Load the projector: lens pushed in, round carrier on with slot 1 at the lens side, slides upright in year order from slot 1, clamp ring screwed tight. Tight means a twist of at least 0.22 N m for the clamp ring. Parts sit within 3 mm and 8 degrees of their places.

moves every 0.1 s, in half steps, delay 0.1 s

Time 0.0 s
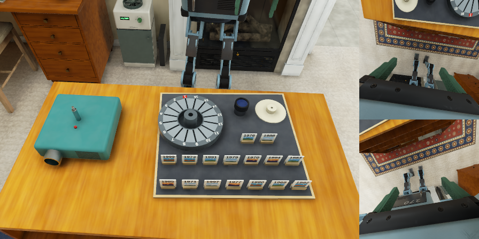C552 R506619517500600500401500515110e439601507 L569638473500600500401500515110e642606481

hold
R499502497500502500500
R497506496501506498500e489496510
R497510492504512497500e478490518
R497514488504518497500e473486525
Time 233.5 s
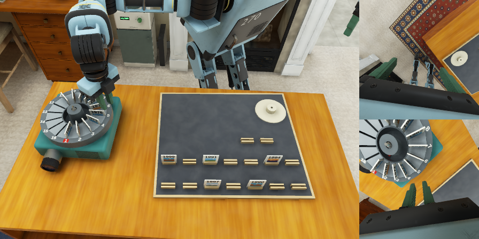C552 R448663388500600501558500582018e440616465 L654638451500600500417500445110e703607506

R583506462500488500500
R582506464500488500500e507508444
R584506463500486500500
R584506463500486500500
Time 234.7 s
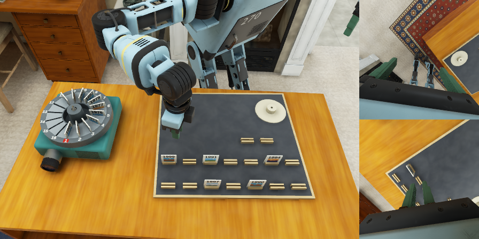C552 R503669364500600501531499595018e453620425 L654638451500600500417500445110e703606506

R583506462500486500500
R583508462498486499500
R583512462498486499500
R582514464500488500500e562510445
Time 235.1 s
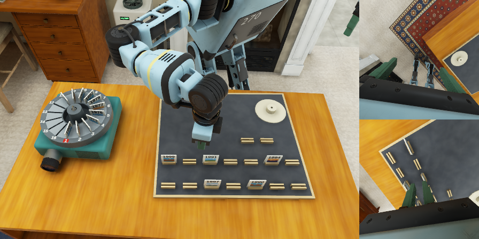C552 R521671356500600500521500598018e464623410 L654638451500600500417500445110e703606506

R580512463500488500500
R583510460498486499500
R586514459498486499500
R588518460500486500500
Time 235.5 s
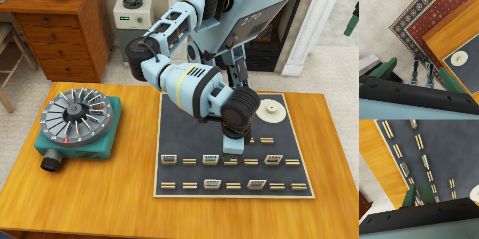C552 R539673348500600501512499599018e479626399 L654638451500600500417500445110e703606506

R583518460500488500500
R575524465498490499500
R560530471498490499500
R540540481
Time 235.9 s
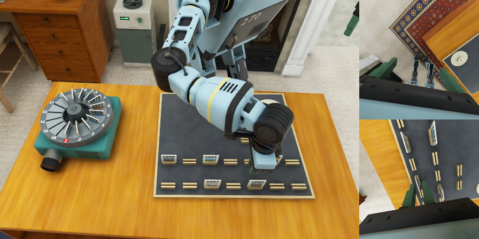C552 R556678340500600501503499600018e497628391 L654638451500600500417500445110e703606506

R524544487498496499500
R512538494
R504526500
hold
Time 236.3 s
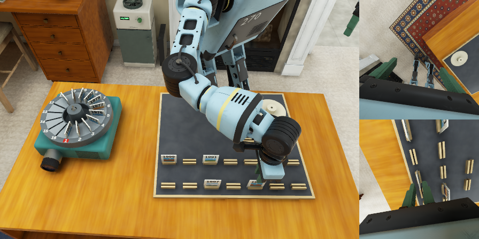C552 R561686338500600500500500600018e503632389 L654638451500600500417500445110e703606506

hold
R498500499
hold
R500502500500500500503
R502510496
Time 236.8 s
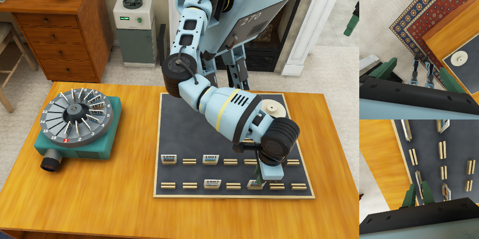C552 R561687338500600500500500600018e503632389 L654638451500600500417500445110e703606506

R504520495501500503492
R502524496
R501524498500500500494
R500520500
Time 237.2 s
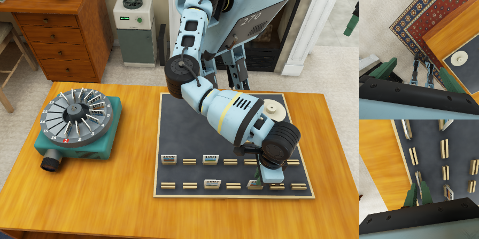C552 R561691337499600501500499600011e505634389 L654638451500600500417500445110e703606506

R502514501e500498500
R502508501
hold
hold
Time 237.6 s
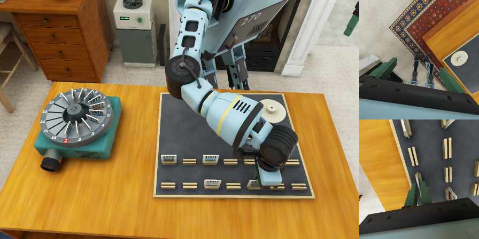C552 R561694337499600500500500600011e505634389 L654638451500600500417500445110e703606506

R500500500500500500489
hold
hold
hold
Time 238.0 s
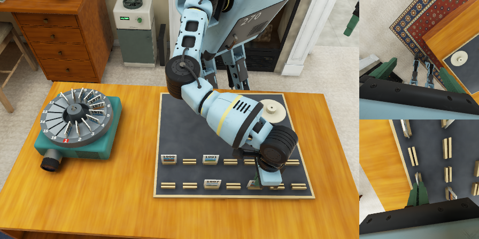C552 R561694337499600501500499600002e505634389 L654638451500600500417500445110e703606506

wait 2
R500490500
R502476501
R502456501
R499440502
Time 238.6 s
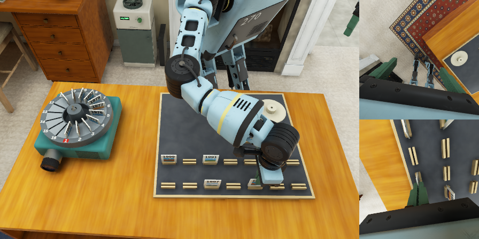C552 R562691337499600500500500600002e505633389 L654638451500600500417500445110e703606506

R496426500
R490422502
R477430507500502500500
R462446515500504500500
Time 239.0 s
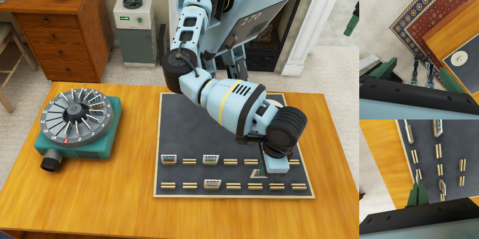C552 R560675338500600500500500600002e504628389 L654638451500600500417500445110e703606506

R442464523500506500500
R428478530502506501500
R417486533502506501500
R413488534502508501500
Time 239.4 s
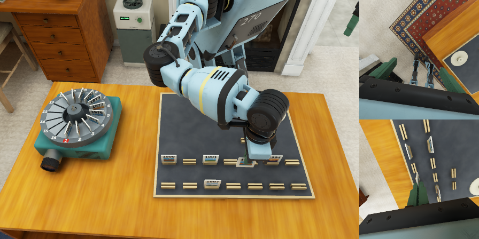C552 R547668343499600500504500600002e492625392 L654638451500600500417500445110e703606506

R412492535500508500500
R411494537500508500500
R411492537500508500500
R413490534502506501500
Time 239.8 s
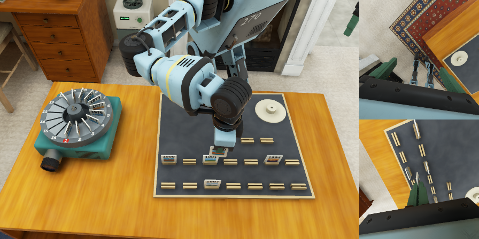C552 R528666351499600500510500599002e475624402 L654638451500600500417500445110e703606506

R413488534502506501500
R410488535502508501500
R409488536500508500500
R414490536500506500500
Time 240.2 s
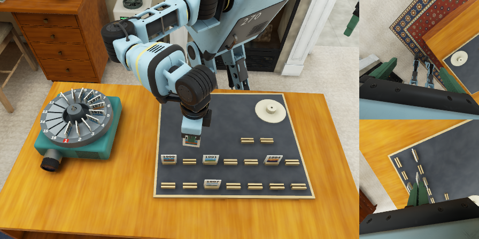C552 R508663358499600500516500599002e461622414 L654638451500600500417500445110e703606506

R416490537501506498500
R416490537502508501500e458496564
R415488539502508501500
R416488537500508500500
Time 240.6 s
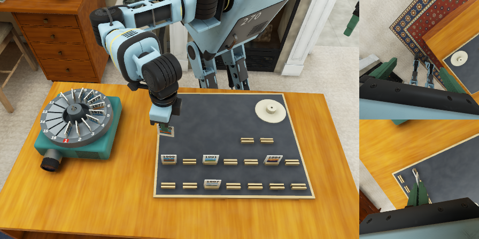C552 R490661366499600500521500598002e450620428 L654638451500600500417500445110e703606506

R414490536500508500500
R415492534500506500500
R414494536502506501500e480502559
R413494538502508501500
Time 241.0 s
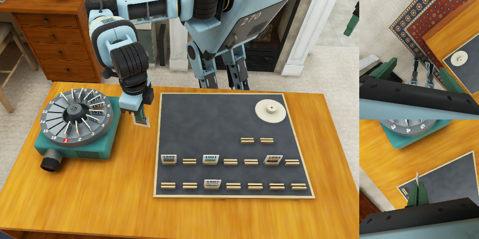C552 R471659374500600500526500597002e444619442 L654638451500600500417500445110e703606506

R411492537500508500500e487484560
R412488535500508500500
R412492535499508502500
R415496534500506500500e495482547
